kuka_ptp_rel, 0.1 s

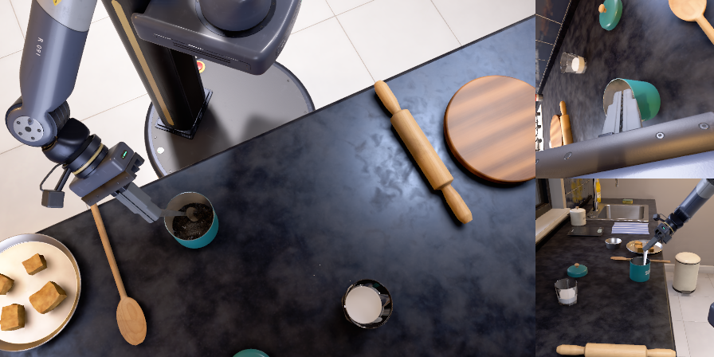R joints 108 42 94 -118 -63 -80, 93 -468 115, 74 -25 -62, -65 -48 -59, 1. Torso joints 530. Camera 334 -581 899, -10 28 -95, 94 34 0

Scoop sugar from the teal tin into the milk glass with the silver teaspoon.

PTP_REL {A1 0.21, A2 2.15, A3 -1.77, A4 0.44, A5 -2.27, A6 1.53}
GRIP(0.0)
